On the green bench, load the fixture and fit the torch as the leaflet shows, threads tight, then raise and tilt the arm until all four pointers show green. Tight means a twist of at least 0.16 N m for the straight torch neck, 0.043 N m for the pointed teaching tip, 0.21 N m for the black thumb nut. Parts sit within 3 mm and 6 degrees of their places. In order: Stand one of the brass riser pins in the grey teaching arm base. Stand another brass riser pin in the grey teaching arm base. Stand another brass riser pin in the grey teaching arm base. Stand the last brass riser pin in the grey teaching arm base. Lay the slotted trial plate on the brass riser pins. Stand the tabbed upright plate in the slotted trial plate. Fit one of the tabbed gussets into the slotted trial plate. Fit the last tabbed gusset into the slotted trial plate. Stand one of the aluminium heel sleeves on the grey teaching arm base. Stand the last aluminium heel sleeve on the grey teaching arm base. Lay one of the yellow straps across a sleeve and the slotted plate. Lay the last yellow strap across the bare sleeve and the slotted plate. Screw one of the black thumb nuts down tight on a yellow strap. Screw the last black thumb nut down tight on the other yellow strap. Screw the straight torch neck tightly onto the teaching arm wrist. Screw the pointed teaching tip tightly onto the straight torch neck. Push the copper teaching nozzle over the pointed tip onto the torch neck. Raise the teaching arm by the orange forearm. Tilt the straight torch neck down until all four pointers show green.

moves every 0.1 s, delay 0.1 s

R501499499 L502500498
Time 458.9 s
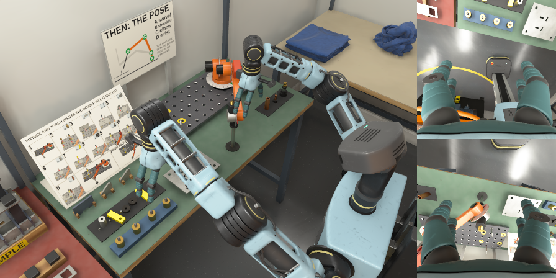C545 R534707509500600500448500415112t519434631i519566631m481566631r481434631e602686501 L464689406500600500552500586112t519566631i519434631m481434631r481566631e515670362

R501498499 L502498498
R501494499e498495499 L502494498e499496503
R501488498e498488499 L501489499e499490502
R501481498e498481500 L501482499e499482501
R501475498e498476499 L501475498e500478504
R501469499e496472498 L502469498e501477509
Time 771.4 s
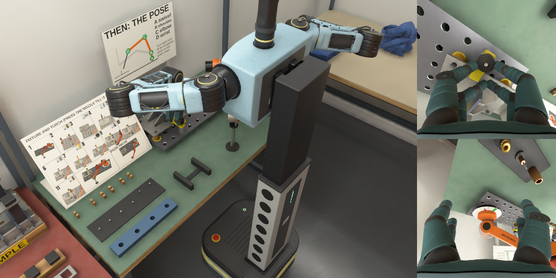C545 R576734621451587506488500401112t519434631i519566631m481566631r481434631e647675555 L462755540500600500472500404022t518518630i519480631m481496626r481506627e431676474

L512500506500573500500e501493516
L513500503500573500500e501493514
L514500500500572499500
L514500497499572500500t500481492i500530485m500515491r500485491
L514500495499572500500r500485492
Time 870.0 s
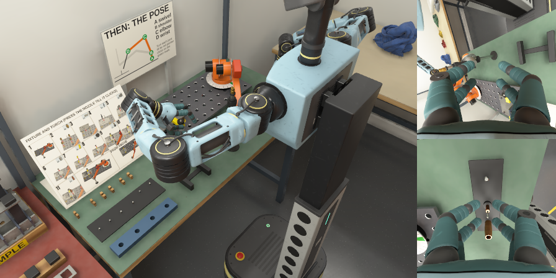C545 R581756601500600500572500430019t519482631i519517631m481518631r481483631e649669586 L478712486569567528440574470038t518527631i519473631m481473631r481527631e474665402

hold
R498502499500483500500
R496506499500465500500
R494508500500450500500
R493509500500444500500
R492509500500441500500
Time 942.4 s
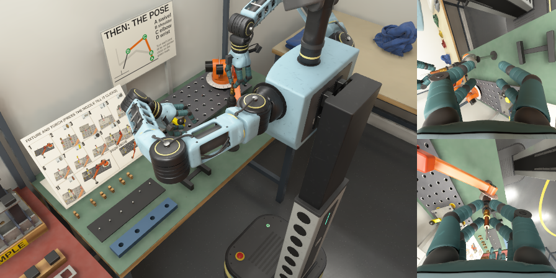C545 R524695525500600500551500414008t519488631i519512631m481513631r481488631e577629579 L478712486569567528440574470038t518527631i519473631m481473631r481527631e474665402

R502499500500501500500t500505500i500494500m500500499r500501500
R502500500500502500500t500505500i500495500m500500499r500500499
R502500500500504500500t500503498i500494497m500492497r500509496
R502500499500510500500t500508495i500486492m500482493r500518492
R503500497500517500500t500513491i500478486m500474487r500525486
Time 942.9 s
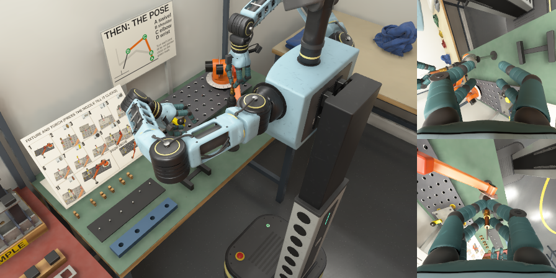C545 R524696525500600500548500412000t519493631i519506631m481512631r481490631e577629579 L478712486569567528440574470038t518527631i519473631m481473631r481527631e474665402

R503500496500523501500t500514492i500478486m500473486r500526486
R503500496500525500500
R502500496500525500500m500475486
R502499496500525500500r500524486
R501499496500525500500t500514493
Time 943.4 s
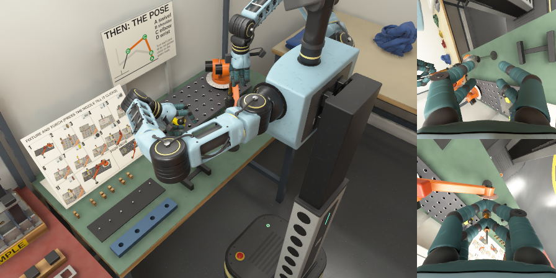C545 R525696524500600500517500401000t519494629i519504630m481505629r481496629e578626578 L478712486569567528440574470038t518527631i519473631m481473631r481527631e474665402

R502499496500526500500m500480488
R501500496500526500500
R501500496500524501500
R501500498500517500500
hold
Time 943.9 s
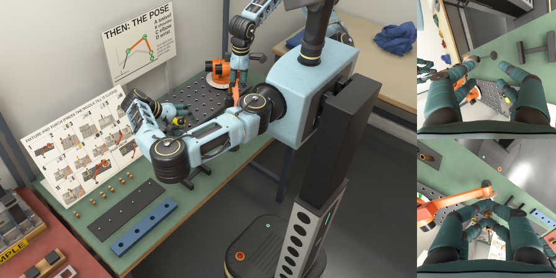C545 R525696522500600500480500402000t519494629i519505630m481506630r481496629e578622575 L478712486569567528440574470038t518527631i519473631m481473631r481527631e474665402

hold
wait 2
R501499501500499501500t500512494i500482489m500482489r500518489
R501499501500498501500t500503498i500493495m500493496r500506496
R501500501500495501500t500493501i500507500m500506500r500492500
R501500502500490500500t500489501i500512501m500511501r500487501
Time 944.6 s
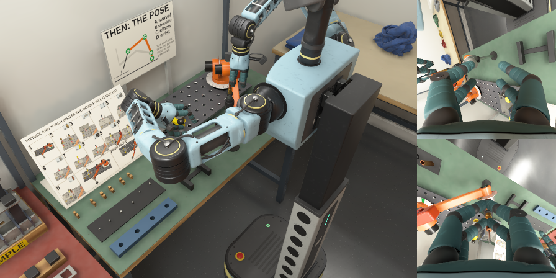C545 R525696522500600500476500403000t519494629i519505630m481506630r481496629e578622574 L478712486569567528440574470038t518527631i519473631m481473631r481527631e474665402

R501499504500474500500m500510502r500489502
R501499507500458500500t500494501m500510502
R501499509500446500500m500504501
R500500509500444500500
R500500506500459500500
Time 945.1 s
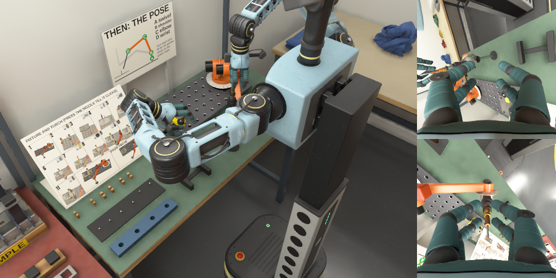C545 R525695524500600500518500402017t519483631i519516631m481517631r481484631e578626578 L478712486569567528440574470038t518527631i519473631m481473631r481527631e474665402

R501500503m500499500
hold
hold
hold
hold
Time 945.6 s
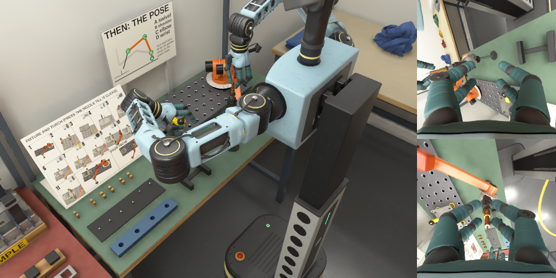C545 R524695525500600500551500414017t519483631i519517631m481517631r481484631e577630580 L478712486569567528440574470038t518527631i519473631m481473631r481527631e474665402

R503500500t500505500i500496500m500495500r500505500
R503500499
R503500499500501501500t500505500i500496500m500495500r500505500
Rt500505500i500496500m500495500r500505500
R502499499500501500500t500505500i500496500m500495500r500505500
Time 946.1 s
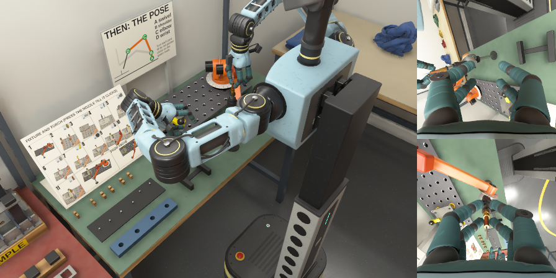C545 R525696525500600500551500414009t519488631i519513631m481512631r481488631e577629580 L478712486569567528440574470038t518527631i519473631m481473631r481527631e474665402

R502499500500501500500t500505500i500496500m500499500r500501500
R502499500500502500500t500505500i500496500r500500499
R502500499500504500500t500504500i500496500m500500499
R503500498500510500500i500496500
R503500497500517500500i500499499m500497499r500503499e501492494
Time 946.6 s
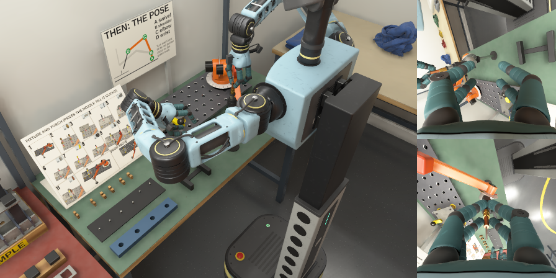C545 R525695525500600500548500412000t519494631i519509631m481512631r481487631e577629580 L478712486569567528440574470038t518527631i519473631m481473631r481527631e474665402

R503500497500522500500t500505497i500493496m500490496r500510496
R503500496500525500500t500511494i500484492m500482492r500518492
R503500496500526500500t500516490i500476486m500475486r500526486
R502499496500525500500t500515491m500475486
R501499496500525500500
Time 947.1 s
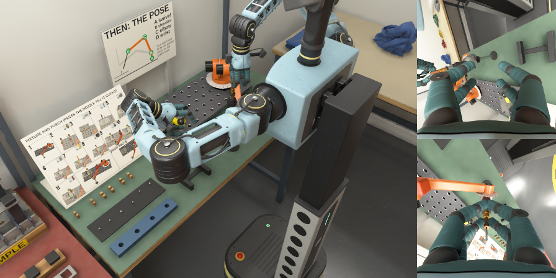C545 R525696523500600500516500401000t519497630i519507630m481509631r481490631e578626577 L478712486569567528440574470038t518527631i519473631m481473631r481527631e474666402

R501499496500525500500t500514492
R501499496500525501500
R501499496500524501500
R501499498500517501500
Rr500517489
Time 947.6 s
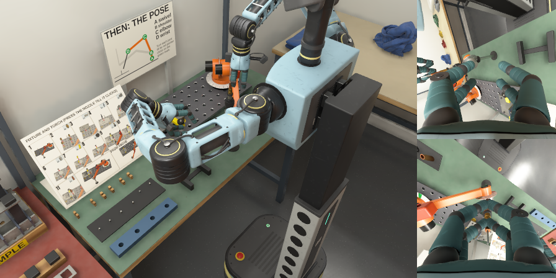C545 R525696521500600500480500402000t519497630i519507630m481505629r481496628e578622574 L478712486569567528440574470038t518527631i519473631m481473631r481527631e474666402

R501500500500503500500m500480488
Rr500518489
hold
hold
R502500501500499500500t500512493i500479488m500483490r500516491
R502500501499498500500t500502498i500491495m500493496r500505497
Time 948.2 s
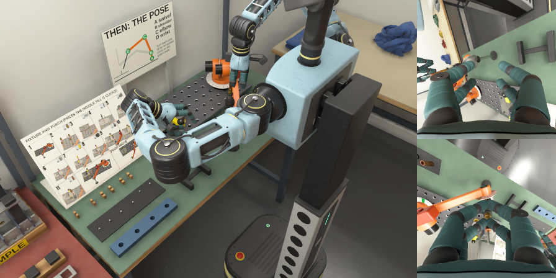C545 R525696521500600500475500403000t519497630i519507630m481505629r481495629e578621573 L478712486569567528440574470038t518527631i519473631m481473631r481527631e474666402

R502500501499495500500t500490501i500505500m500507501r500493502
R501499502500490500500t500487501i500510501m500511502r500488502
R501499505500475500500r500489502
R501499507500458500500m500508501
R501499509500446500500
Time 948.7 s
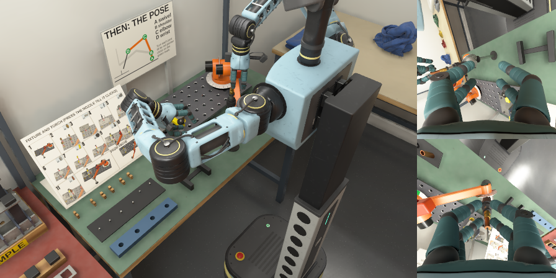C545 R525695522500600500494500400014t519484631i519515631m481515631r481485631e578623575 L478712486569567528440574470038t518527631i519473631m481473631r481527631e474666402

R500500509500445501500
R500500506500460501500
R501500503
hold
R502499500501498500500m500499500
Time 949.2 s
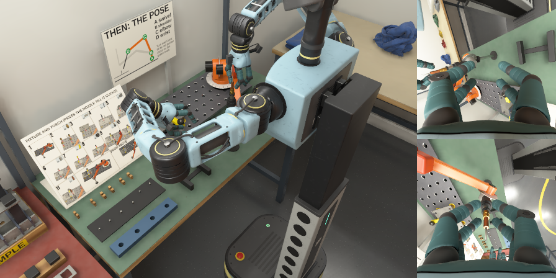C545 R525695525500600499550500414017t519483631i519517631m481518631r481483631e578629580 L478712486569567528440574470038t518527631i519473631m481473631r481527631e474666402

hold
hold
hold
R501500500500501500500t500504500i500495500m500496500r500504500
R500500500
Rt500504500i500495500m500496500r500504500
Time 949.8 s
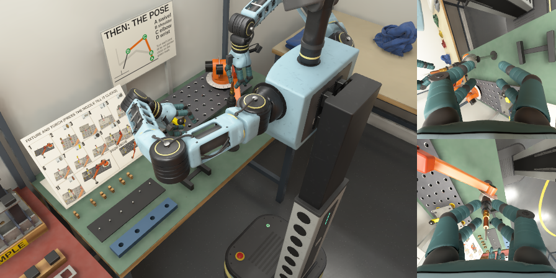C545 R524695525500600500551500414014t519485631i519515631m481515631r481484631e577629580 L478712486569567528440574470038t518527631i519473631m481473631r481527631e474666402

R500500500500501500500t500504500i500495500m500496500r500505500
Rt500504500i500495500m500496500
R502500500500502500500t500504500i500495500m500496500r500505500
Rt500505500i500495500m500501500r500499500
R502500499500504500500t500505500i500495500m500501500r500499500
